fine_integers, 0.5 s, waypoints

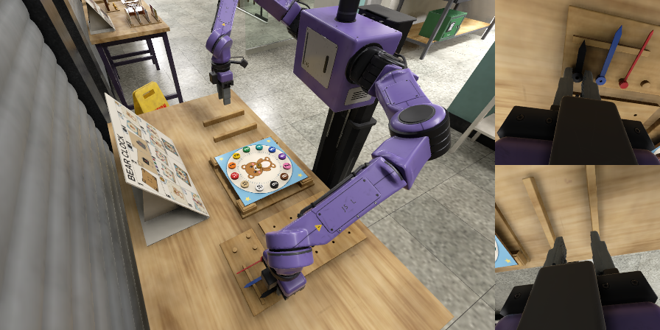R 459 -107 134, 0 0 -100, 17 -99 0, 40. L 514 586 28, 0 0 -100, 16 -99 0, 17. Base. Camera 636 738 646, -21 -65 -73, -95 32 -2
45876,-10710,13360,31306,2612,42,4000,51360,58585,2787,31295,2581,-6,1702,0,0,0

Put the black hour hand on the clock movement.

45870,-10721,13364,31307,2612,43,4000,50423,54394,8258,31302,2590,20,702,20,-9,3
